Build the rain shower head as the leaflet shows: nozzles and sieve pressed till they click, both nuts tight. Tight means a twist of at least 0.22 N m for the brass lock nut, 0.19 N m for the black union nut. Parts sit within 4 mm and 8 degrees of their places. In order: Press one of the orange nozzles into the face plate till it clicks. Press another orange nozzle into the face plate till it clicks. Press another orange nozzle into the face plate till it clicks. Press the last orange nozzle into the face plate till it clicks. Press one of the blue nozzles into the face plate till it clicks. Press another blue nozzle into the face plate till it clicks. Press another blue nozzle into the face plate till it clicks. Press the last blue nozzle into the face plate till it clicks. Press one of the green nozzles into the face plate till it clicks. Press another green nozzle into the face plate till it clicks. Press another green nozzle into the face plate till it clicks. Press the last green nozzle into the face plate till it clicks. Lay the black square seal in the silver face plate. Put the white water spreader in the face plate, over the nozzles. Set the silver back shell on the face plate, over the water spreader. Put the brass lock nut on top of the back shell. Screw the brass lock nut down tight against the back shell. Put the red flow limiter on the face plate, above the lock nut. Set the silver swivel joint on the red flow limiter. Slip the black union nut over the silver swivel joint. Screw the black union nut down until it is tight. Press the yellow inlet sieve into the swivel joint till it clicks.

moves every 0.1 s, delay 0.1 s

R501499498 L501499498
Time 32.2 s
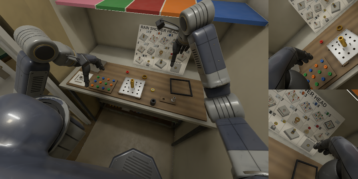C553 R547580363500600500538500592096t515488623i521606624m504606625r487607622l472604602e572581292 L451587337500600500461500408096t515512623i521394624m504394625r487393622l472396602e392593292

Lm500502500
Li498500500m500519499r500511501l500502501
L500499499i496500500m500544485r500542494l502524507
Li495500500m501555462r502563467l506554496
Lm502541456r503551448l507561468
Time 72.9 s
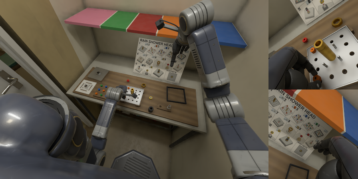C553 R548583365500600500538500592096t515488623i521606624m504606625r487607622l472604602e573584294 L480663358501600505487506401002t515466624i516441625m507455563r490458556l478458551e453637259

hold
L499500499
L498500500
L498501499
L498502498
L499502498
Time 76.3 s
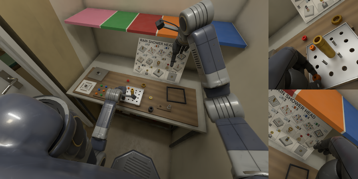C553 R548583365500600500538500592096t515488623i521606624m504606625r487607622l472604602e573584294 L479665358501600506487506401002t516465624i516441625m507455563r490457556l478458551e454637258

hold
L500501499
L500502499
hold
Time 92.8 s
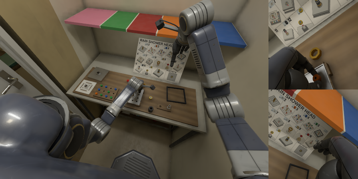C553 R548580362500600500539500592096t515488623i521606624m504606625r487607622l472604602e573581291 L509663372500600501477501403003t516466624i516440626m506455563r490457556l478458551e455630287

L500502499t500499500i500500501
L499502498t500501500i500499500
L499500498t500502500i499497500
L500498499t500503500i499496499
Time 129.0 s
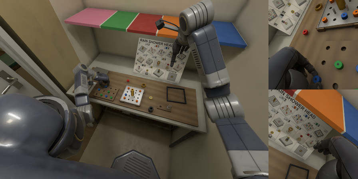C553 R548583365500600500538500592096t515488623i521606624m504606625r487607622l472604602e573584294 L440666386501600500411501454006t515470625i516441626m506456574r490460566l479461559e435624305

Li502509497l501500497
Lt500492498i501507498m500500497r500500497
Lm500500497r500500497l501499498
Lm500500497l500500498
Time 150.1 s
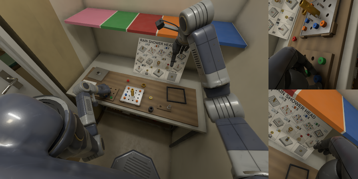C553 R548583365500600500538500592096t515488623i521606624m504606625r487607622l472604602e573584294 L444666363486597522415500447008t515470624i516438626m506456574r490460566l478461559e451637272

Lt500501500i500501499
Lt501497499i501505498m500500499
Lt501492498i502509497m500500497r500500497l501499498
Li501507498
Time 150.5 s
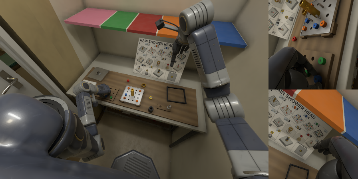C553 R548583365500600500538500592096t515488623i521606624m504606625r487607622l472604602e573584294 L444666363486597522415500447006t515470624i516441625m506456574r490460566l478461559e451637272

Lt500495499i500503499m500500497r500500497l501499497
Lt501496499i500502499m500500497r500500497
Lm500500497l500500498
Lt501497499m500500497r500499498l500500498
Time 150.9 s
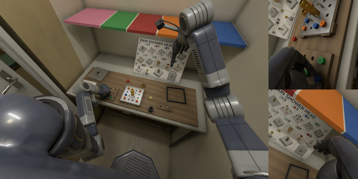C553 R548583365500600500538500592096t515488623i521606624m504606625r487607622l472604602e573584294 L444666363486597522415499447005t515469624i516441625m506456570r490460562l479460556e451637272

hold
hold
hold
L501497499
L501495499
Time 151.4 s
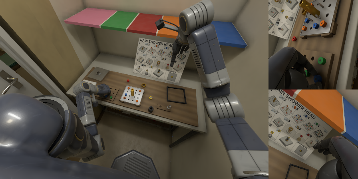C553 R548583365500600500538500592096t515488623i521606624m504606625r487607622l472604602e573584294 L444667363486597522415500447006t515469624i516441625m506456568r490459560l479460554e451637272

L501493499
L501490499
L502485499
L505481499
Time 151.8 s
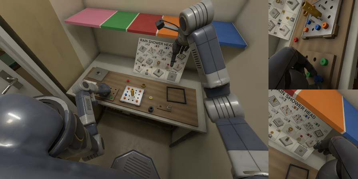C553 R548583365500600500538500592096t515488623i521606624m504606625r487607622l472604602e573584294 L444664363486597522415500447006t515469624i516441625m506456568r490459560l479460554e451637272

L515480500
L525481500
L531482500
L533482500
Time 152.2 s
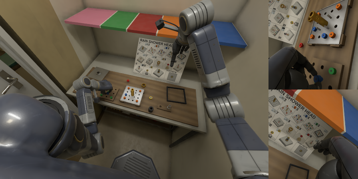C553 R548583365500600500538500592096t515488623i521606624m504606625r487607622l472604602e573584294 L451656363486597522415499447006t515469624i516441625m506456568r490459560l479460554e450637274

L534482502
L534482503500500499500
L534483503
L534484502
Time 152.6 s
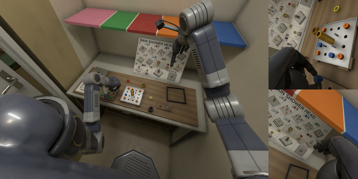C553 R548583365500600500538500592096t515488623i521606624m504606625r487607622l472604602e573584294 L465648365486597522415500447006t515469624i516441625m506456568r490459560l479460554e450637277

L535488501
L535494500
L536497501
L538497501
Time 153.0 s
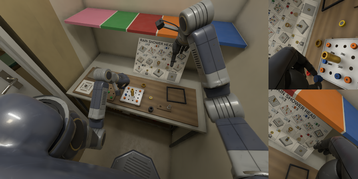C553 R548583365500600500538500592096t515488623i521606624m504606625r487607622l472604602e573584294 L480643366486597522415500447006t515469624i516441625m506456568r490459560l479460554e451636282

L536498500
L534499500
L534500500
L533501501
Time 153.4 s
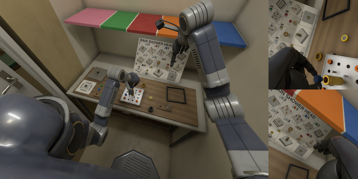C553 R548583365500600500538500592096t515488623i521606624m504606625r487607622l472604602e573584294 L494643366486597522415500447006t515469624i516441625m506456568r490459560l479460554e453635286

L524511501
L513522501
L505531498t500495499
L501534498i500503500
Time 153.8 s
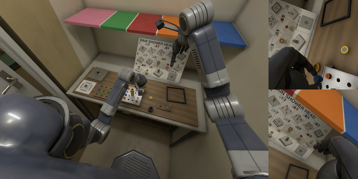C553 R548583365500600500538500592096t515488623i521606624m504606625r487607622l472604602e572584294 L506646367486597521415500447006t515469624i516441625m506456568r490459560l479460554e455634288

L499530498t500496499
L499523499
L500513499
Li501505499
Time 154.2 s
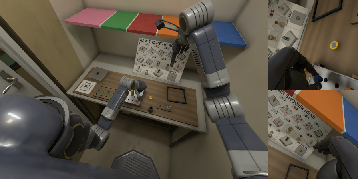C553 R548583365500600500538500592096t515488623i521606624m504606625r487607622l472604602e573584294 L507661367486597522415500447005t515468624i515440626m506456567r490459560l479460554e454636282

hold
hold
L499500498
hold
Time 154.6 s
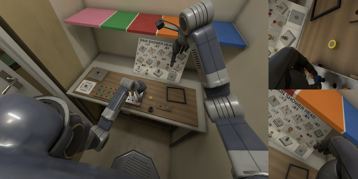C553 R548583365500600500538500592096t515488623i521606624m504606625r487607622l472604602e573584294 L507662367486597522415500447005t515469624i516441626m506456567r490459560l479460554e454636281

L499500499
hold
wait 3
L501500498
L501501498
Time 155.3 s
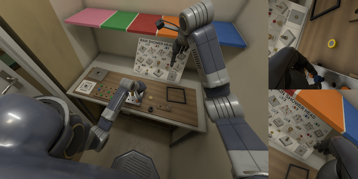C553 R548583365500600500538500592096t515488623i521606624m504606625r487607622l472604602e573584294 L507663367486597522415500447005t515469624i516441626m506456567r490459560l479460554e454636281

L500502498
hold
L500501499
L500502499t501496500
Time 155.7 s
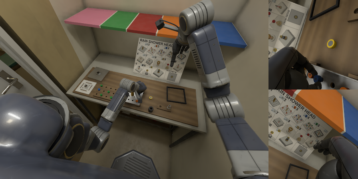C553 R548583365500600500538500592096t515488623i521606624m504606625r487607622l472604602e573584294 L507663367487597522415500447005t515469624i516441626m506456567r490459560l479460554e454636280

hold
L499501499
L499502499t502495499
Lt502494498i501505498r500500499
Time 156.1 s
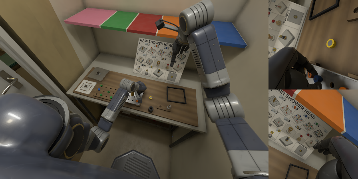C553 R548583365500600500538500592096t515488623i521606624m504606625r487607622l472604602e573584294 L507664367486597522415500447005t515469624i516441626m506456567r490459560l479460554e454636280

L500499499t502493498i501507498m500500499l500499499
Lt501493498i501508497m500500498r500499498
L500499499m500500497r500499498l500499498
Lr500499498
Li501507498m500499498r500499498
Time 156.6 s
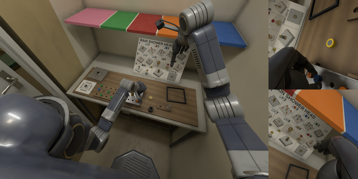C553 R548583365500600500538500592096t515488623i521606624m504606625r487607622l472604602e573584294 L507664367486597522415500447004t516468624i516441625m506456566r490458559l479459553e454636280

hold
hold
L500501499i501508498
L500503499t501492498l500499499
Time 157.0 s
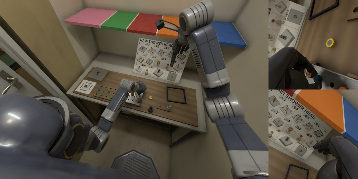C553 R548583365500600500538500592096t515488623i521606624m504606625r487607622l472604602e573584294 L507664367486597522415500447005t516468624i516441625m506455564r490457557l478459552e454636280

L499505498i501509497m500500499r500500499
L499506498t501489497i501511496
L499506499t502487496i502513495
Lt502485495i502514495
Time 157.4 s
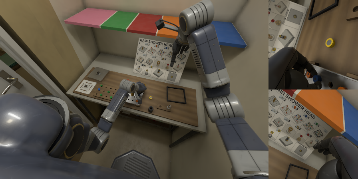C553 R548580362500600500539500592096t515488623i521606624m504606625r487607622l472604602e573581291 L507662364487597522415501447005t515468624i516441625m506455563r490457556l478458551e454633277

L499505498t503483494i503516494
Lt503482493i503518493
L499505498t503482494
L499505498
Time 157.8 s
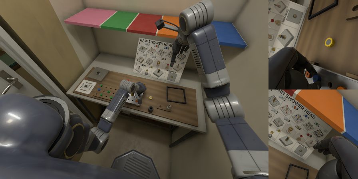C553 R548580362500600500539500592096t515488623i521606624m504606625r487607622l472604602e573581291 L507662364487597522415501447004t515467623i516441625m506455563r490457556l478458551e454633277

L499505498
L499506498
hold
hold
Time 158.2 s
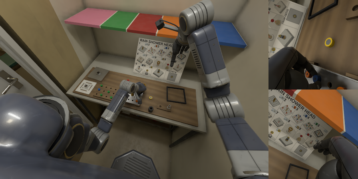C553 R548580362500600500539500592096t515488623i521606624m504606625r487607622l472604602e573581291 L507663364487596523415501447004t515467624i516441625m506455563r490457556l478458551e454633277

L500501500t503484495i503516494
L500502500t501492498i501508498
L500501499t499500500i500499500
L499499497t500501500i500498500
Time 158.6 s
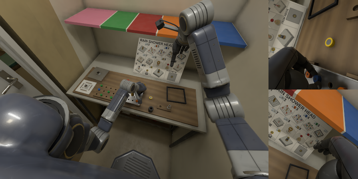C553 R548583365500600500538500592096t515488623i521606624m504606625r487607622l472604602e573584294 L507666367487597522415500447005t515468624i516441625m506455563r490457556l478458551e454636280

L499496498t500503500i500497500
L500494499i500498500
L500492498
L500492498i499497500m500500502r500501501l500501501
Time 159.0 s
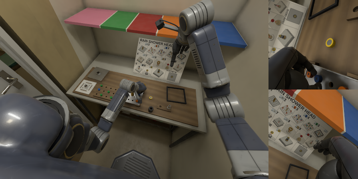C553 R548583365500600500538500592096t515488623i521606624m504606625r487607622l472604602e573584294 L507665367486597522415500447009t515470624i516438625m506455563r490457556l478458551e454636280

L500495498m500499504r500502504l500500503
L500498499t500501500m500500505r500501504l500501504
Li500499500m500502508r500501507l501503504
Lm500502506l501502505
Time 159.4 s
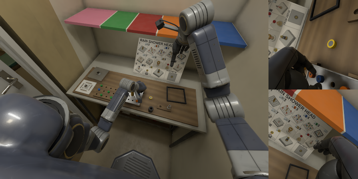C553 R548583365500600500538500592096t515488623i521606624m504606625r487607622l472604602e573584294 L507663367486597522415500447011t515471624i515435626m506455567r490459560l478459554e454636280

Lt500497501i500505500m500501506r500501505l501501505
L499499499
L499498500t500496500i500506500
L499499500t500494500i501506500
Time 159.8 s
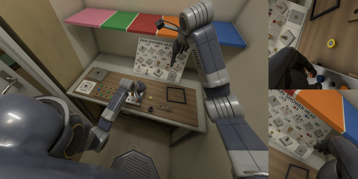C553 R548583365500600500538500592096t515488623i521606624m504606625r487607622l472604602e573584294 L506663367486597522415500447006t515469625i515438626m507457574r490460566l479461560e454636280

L499499500i501506500
L499499500t500495500i501506500
Lt500495500i501506500
Lt500495500
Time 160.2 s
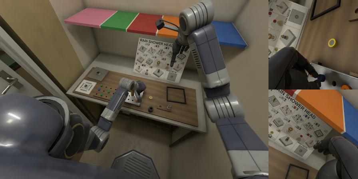C553 R548583365500600500538500592096t515488623i521606624m504606625r487607622l472604602e573584294 L506662367486597522415500447000t515463625i516445626m507457574r490460566l479461560e454636281

Lt500495500i500503499
Lt500497499i500504499
Lt501492497i501509497m500500498r500500499l500500498
Lt502486494i503516494m500500497r500500497l500500497
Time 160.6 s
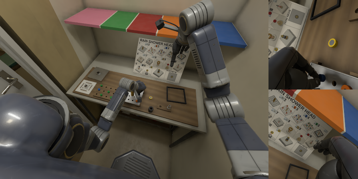C553 R548583365500600500538500592096t515488623i521606624m504606625r487607622l472604602e573584294 L506662367486597522415500447000t515460625i516448626m507457574r490460566l479461560e454636281

Lt502483493i503519492m500500497
L500500499m500500497r500500497l501500497
L500501499m500500497r500500497
L500501499t502484494m500500497r500500497l501499498
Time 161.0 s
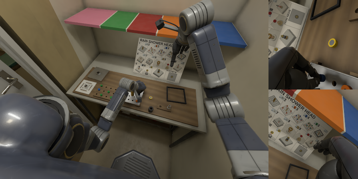C553 R548583365500600500538500592096t515488623i521606624m504606625r487607622l472604602e573584294 L506662367486597522415500447000t515459624i519450625m507457571r490460563l479461557e454636281

L500501499m500500497r500500497l500500498
L500502499t502483494m500500497r500500497l500500498
L500503499t502483494i501516493m500500497l500500498
L500499499t502485495i500514494m500500497r500499498l500499498
Lt502487495i501512495m500499498
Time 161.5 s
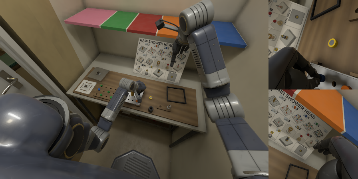C553 R548583365500600500538500592096t515488623i521606624m504606625r487607622l472604602e573584294 L506663367487597522415500447000t514459624i518451625m507456566r490460559l479460553e454636281

Lt502488496i500511496r499498500l500499499
Lt501490496i496509496m500499501l500499500
Lt503485494i500515493m500500501
Lt503483493i502517492m499500500r500499499
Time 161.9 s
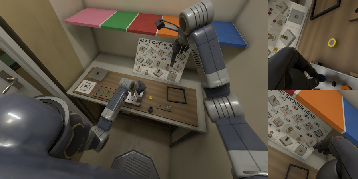C553 R548583365500600500538500592096t515488623i521606624m504606625r487607622l472604602e573584294 L506663367486597522415500447000t513458624i518450625m507455564r490459558l479459552e454636281

L500501499t504483493m500500499l500500499
L500503499i503517493m500500498r500499498
L500505498
L499507498
